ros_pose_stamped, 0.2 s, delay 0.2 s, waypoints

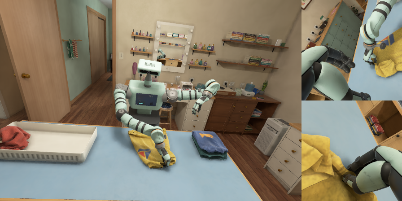R 634 122 813, 0 -1 -100, 84 55 0, 0, tips 16 40 101, 19 48 106, 6 43 103. L 465 317 1113, 6 -7 -100, -65 75 -9, 52, tips 12 -7 104, 18 -72 105, 3 -72 105. Base. Camera 1236 -79 1514, -91 10 -41, 6 99 11
right_pose: {position: {x: 0.6339, y: 0.1217, z: 0.8134}, orientation: {x: 0.476, y: 0.879, z: -0.003, w: 0.001}}
right_gripper: {position: 0.0000}
right_thumb: {thumb_x: 0.0161, thumb_y: 0.0400, thumb_z: 0.1013}
right_index: {index_x: 0.0186, index_y: 0.0484, index_z: 0.1057}
right_middle: {middle_x: 0.0065, middle_y: 0.0427, middle_z: 0.1034}
left_pose: {position: {x: 0.4654, y: 0.3175, z: 1.1133}, orientation: {x: -0.350, y: 0.936, z: -0.041, w: 0.016}}
left_gripper: {position: 0.0519}
left_thumb: {thumb_x: 0.0124, thumb_y: -0.0073, thumb_z: 0.1043}
left_index: {index_x: 0.0177, index_y: -0.0718, index_z: 0.1052}
left_middle: {middle_x: 0.0031, middle_y: -0.0716, middle_z: 0.1052}
base: {forward: 0.0000, left: 0.0000, turn_left: 0.000}

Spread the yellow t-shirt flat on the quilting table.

right_pose: {position: {x: 0.6243, y: 0.1131, z: 0.8611}, orientation: {x: 0.476, y: 0.879, z: -0.003, w: 0.001}}
right_thumb: {thumb_x: 0.0183, thumb_y: 0.0690, thumb_z: 0.0810}
right_index: {index_x: 0.0157, index_y: 0.0204, index_z: 0.0896}
right_middle: {middle_x: 0.0046, middle_y: 0.0348, middle_z: 0.0981}
left_pose: {position: {x: 0.4654, y: 0.3180, z: 1.1132}, orientation: {x: -0.350, y: 0.936, z: -0.041, w: 0.016}}
left_gripper: {position: 0.0514}
left_thumb: {thumb_x: 0.0124, thumb_y: -0.0070, thumb_z: 0.1043}
left_index: {index_x: 0.0176, index_y: -0.0713, index_z: 0.1052}
left_middle: {middle_x: 0.0032, middle_y: -0.0711, middle_z: 0.1052}
base: {forward: 0.0008, left: 0.0000, turn_left: 0.000}
